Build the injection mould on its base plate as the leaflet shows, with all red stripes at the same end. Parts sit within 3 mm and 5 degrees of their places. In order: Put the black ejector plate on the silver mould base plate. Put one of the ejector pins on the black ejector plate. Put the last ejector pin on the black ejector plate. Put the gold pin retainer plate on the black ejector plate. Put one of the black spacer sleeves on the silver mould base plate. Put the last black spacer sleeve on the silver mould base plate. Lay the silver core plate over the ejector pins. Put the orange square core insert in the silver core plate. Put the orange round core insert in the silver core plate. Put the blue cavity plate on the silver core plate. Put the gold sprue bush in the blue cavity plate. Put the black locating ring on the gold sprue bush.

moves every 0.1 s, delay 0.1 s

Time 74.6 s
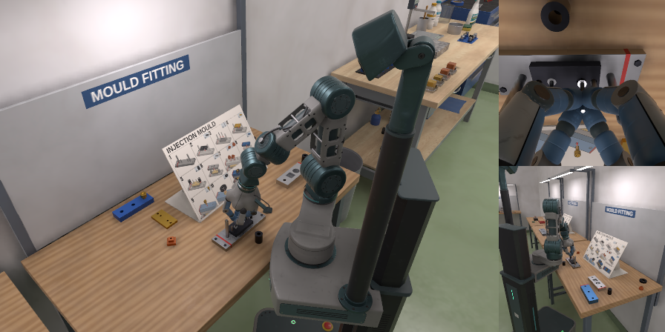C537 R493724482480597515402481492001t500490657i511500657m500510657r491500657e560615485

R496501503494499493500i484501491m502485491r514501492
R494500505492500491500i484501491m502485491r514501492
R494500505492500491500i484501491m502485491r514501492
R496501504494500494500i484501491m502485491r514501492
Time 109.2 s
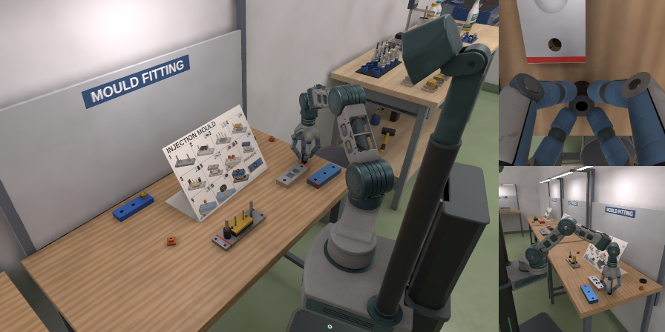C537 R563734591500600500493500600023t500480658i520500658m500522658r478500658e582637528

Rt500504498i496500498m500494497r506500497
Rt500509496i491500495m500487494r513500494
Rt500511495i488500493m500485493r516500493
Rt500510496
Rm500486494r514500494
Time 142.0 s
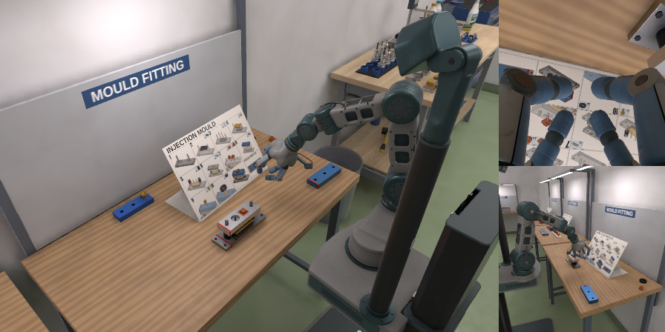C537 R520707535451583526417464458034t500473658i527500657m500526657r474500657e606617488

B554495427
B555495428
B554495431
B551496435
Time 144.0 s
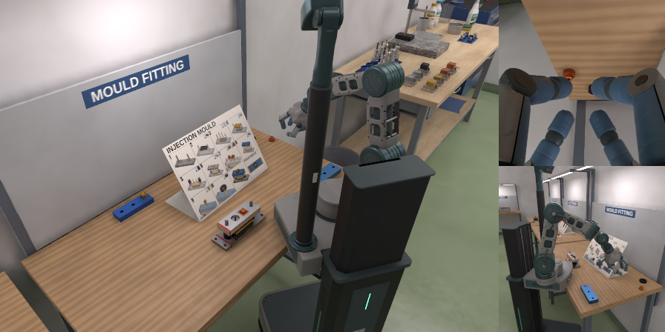C537 R547707602467583544407464497034t500473658i527500657m500526657r474500657e605617522

R498478505
R490481520501498499500
R482493537502497499500
R478511547503497499500
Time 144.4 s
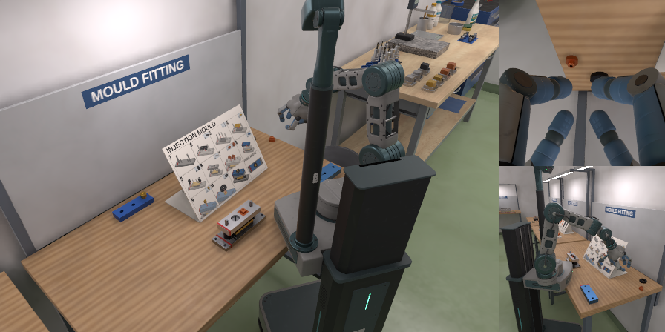C537 R543700611466583545406465494034t500473658i527500657m500526657r474500657e603618527

R479526547505497498500
R482538539506497498500
R486544529506497498500
R493539516
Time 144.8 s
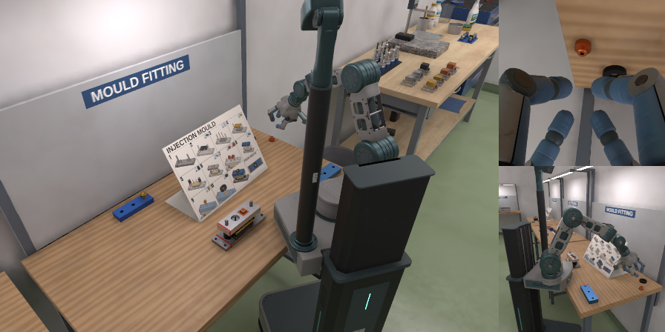C537 R535715628467581548406469487034t500473658i527500657m500526657r474500657e591624545

R498529506503499500500
R501516501502500500500e497508505
R501506500e499504501
Re500501500
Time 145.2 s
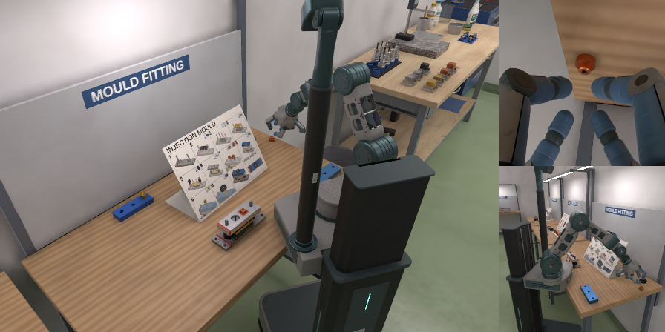C537 R534723629467580550406469486034t500473658i527500657m500526657r474500657e589628549

hold
R499500500499500499500
R497502503495500496500
R494506508489500493500
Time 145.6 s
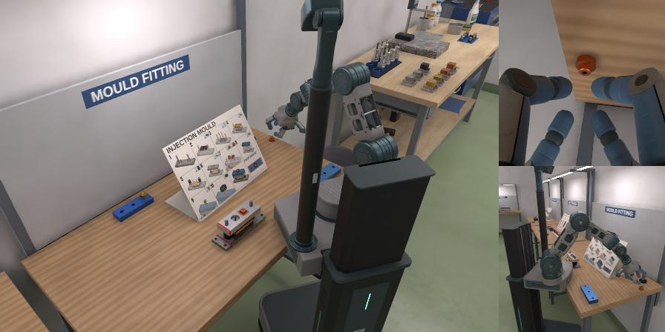C537 R534723630469582547405471487034t500473658i527500657m500526657r474500657e588628550

R492510512483500489500
R490513514478500485500
R490516514474500483500
R492518512474500483500
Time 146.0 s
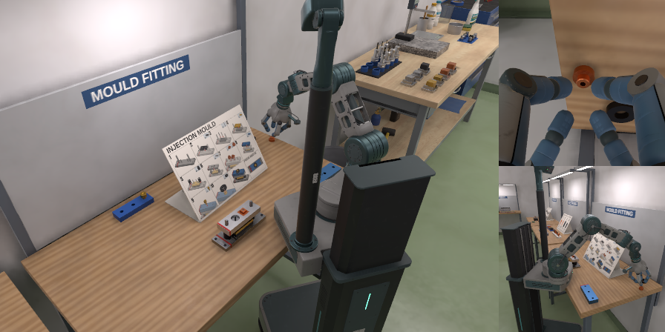C537 R530729634487597519401488493034t500473658i527500657m500526657r474500657e575636567

R495520507481500487500
R498520502490500492500m500501500
R500515500496500497500t500504498i495500498m500495498r505500498
R500509500t500505500i496500500m500496500r504500500
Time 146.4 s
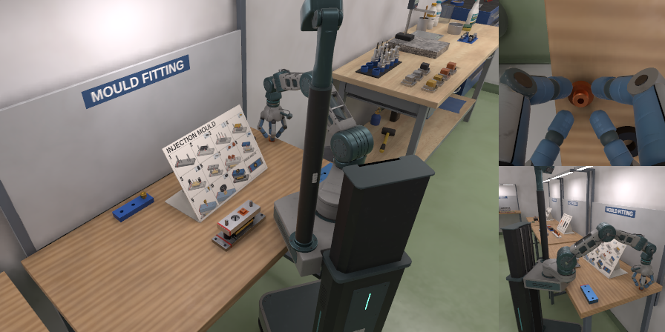C537 R529737636500600499400500494032t500474657i526500657m500525657r475500657e565645579

Rm500497501
R500501500t500503501i498500501m500498501r502500501
Rt500505500i497500501m500497501r503500501
Rt500505500i496500500m500496500r504500500
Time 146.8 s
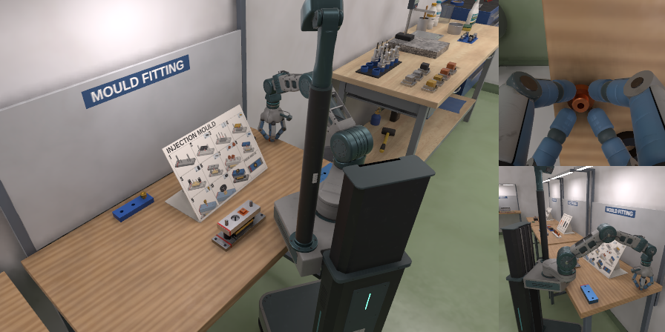C537 R529738636500600500400500494023t500479658i522500657m500521657r479500657e564645579

Rt500499500i495500500m500495500r505500500
Rt500498500i495500500m500499500r501500500
Ri495500500m500501500r499500500
Ri495500500
Ri494500500
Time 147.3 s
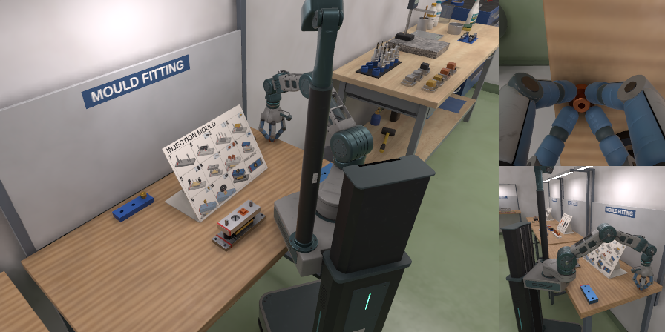C537 R529737636500600500400500494022t500479658i516500658m500520658r480500658e565645579

Ri494500500
Ri496500500
Rt500505498i492500496m500492497r508500497
Rt500510496i485500491m500485493r516500493
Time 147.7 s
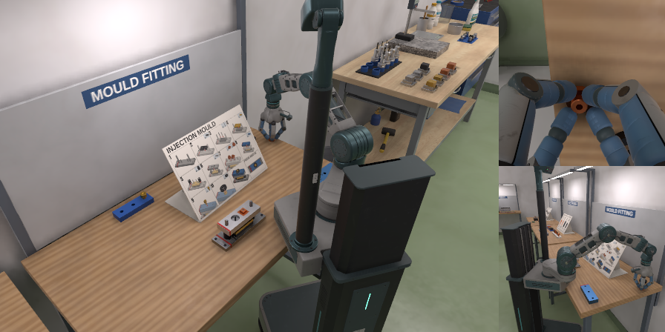C537 R529737636500600500400500494019t500480657i513500659m500519657r479500658e565645579

Rt500513494i480500487m500481490r521500489
hold
hold
Ri482500489
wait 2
R501490500
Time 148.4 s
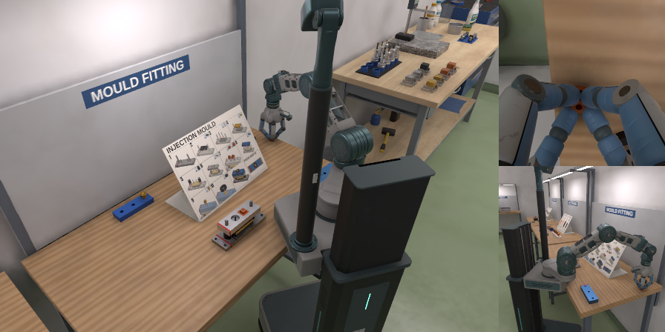C537 R529737636500600500400500494011t500484656i512500657m500514656r481500657e565645579

R501476500e506494494
R501459497
R502449492
R504447480
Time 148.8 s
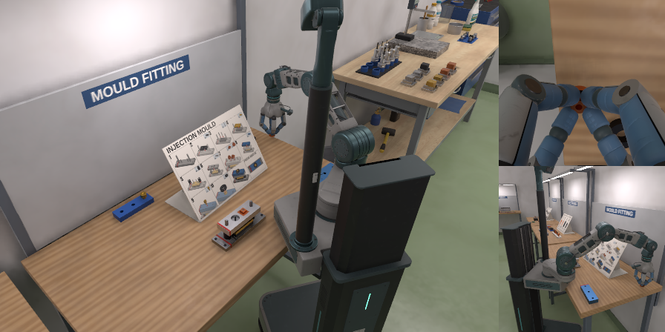C537 R530725635500600500400500494011t500484656i512500657m500514656r481500657e567639575

R507452467
R505463453
R500476445
R491487441
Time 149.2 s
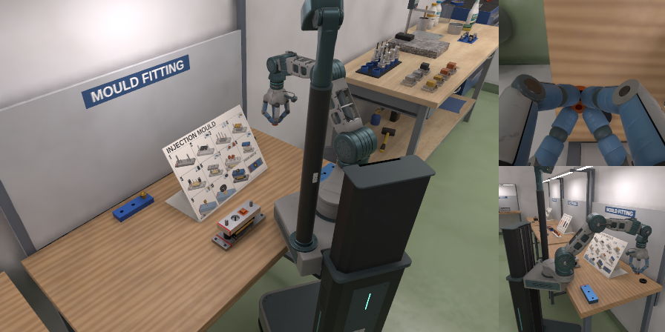C537 R532707619499600501400499494011t500484656i512500657m500514656r481500657e575627559

R484494440
R478499441
R474501442
R471502443
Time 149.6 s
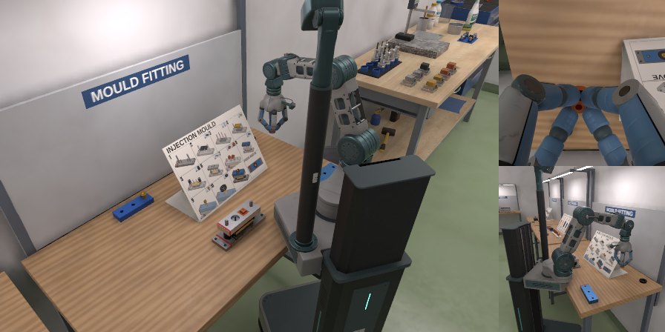C537 R524704594500600501400500495011t500484656i512500657m500514656r481500657e577621546

R470502443
R471502443
R473501442e493500486
R476501441
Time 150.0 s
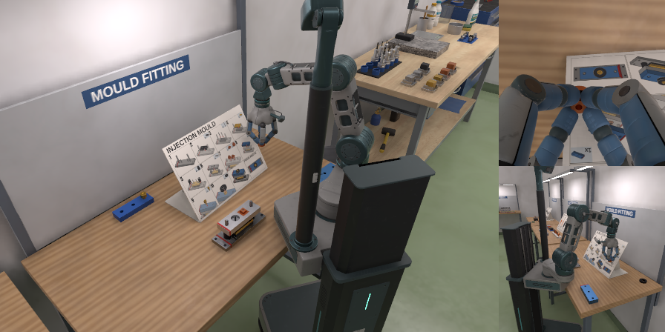C537 R512705569500600501400500494011t500484656i512500657m500514656r481500657e575619539

R479501441
R480502441
R482502440
R486501439
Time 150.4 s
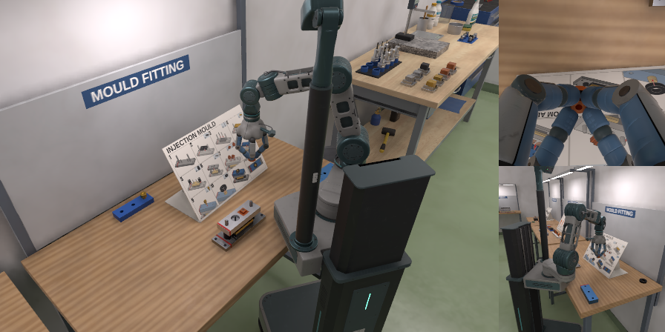C537 R503706543500600501400500495011t500484656i512500657m500514656r481500657e571619534

R487501439
R488501439
R488502438
R488503439499500499500i483500490r520500489
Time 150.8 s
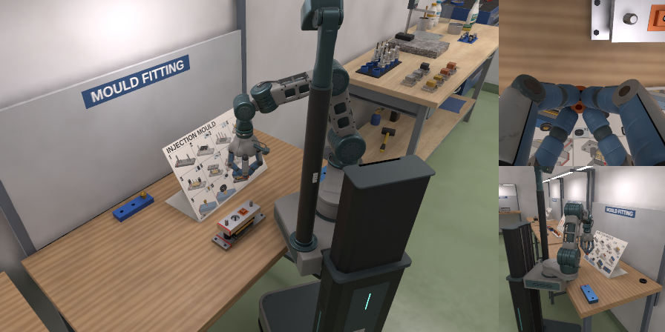C537 R498706517500600501400500495011t500484656i512500657m500514656r481500657e564619529

R487505440
R486509443e469505484
R486513449
R488517464
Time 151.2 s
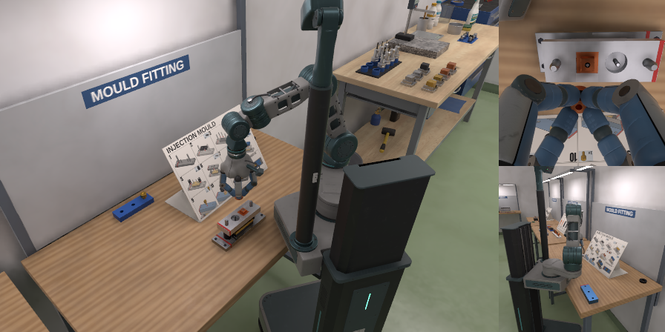C537 R492709491501600500400501495011t500484656i512500657m500514656r481500657e550622521

R493519480
R498512492
hold
hold
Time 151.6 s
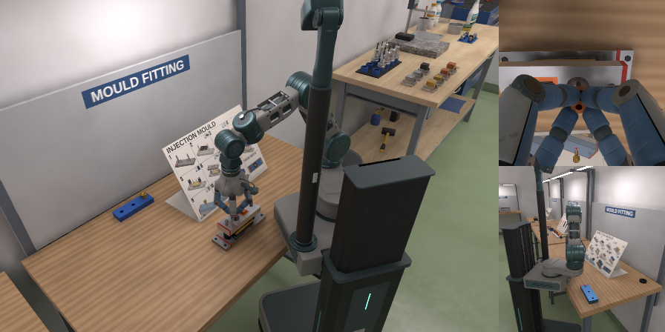C537 R489716483501600500400501495011t500484656i512500657m500514656r481500657e546624518

hold
hold
hold
R501500500
R503501500499500501500
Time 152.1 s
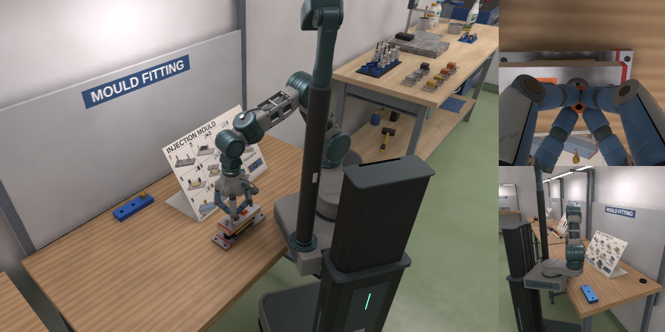C537 R489716483501600500400501495011t500484656i512500657m500514656r481500657e546624518

R503501499499500502500
R502501500e500496502
R501502500e497496502
R500504500
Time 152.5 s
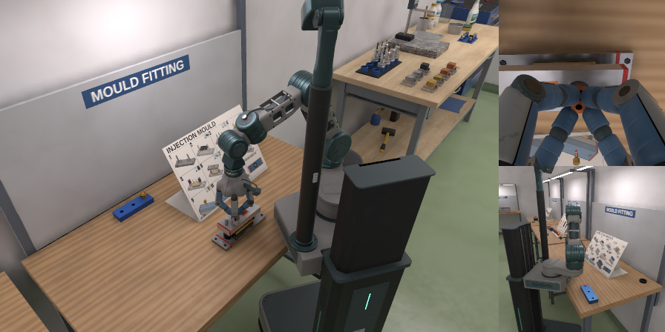C537 R490716483499600499400499495011t500484656i512500657m500514656r481500657e547622519

R500505500
R500506500
R500506500
R501505501
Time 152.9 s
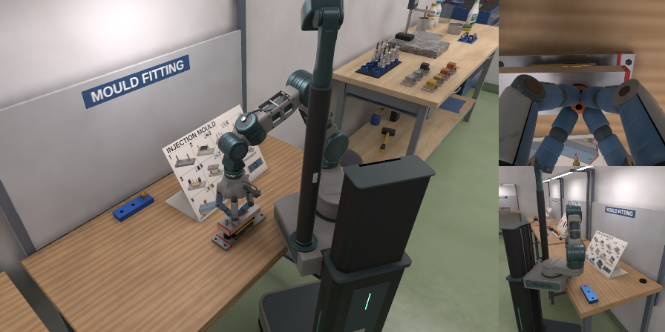C537 R490719483499600499400499495011t500484656i512500657m500514656r481500657e546623518

R500505500
R499506500
R500505500
hold
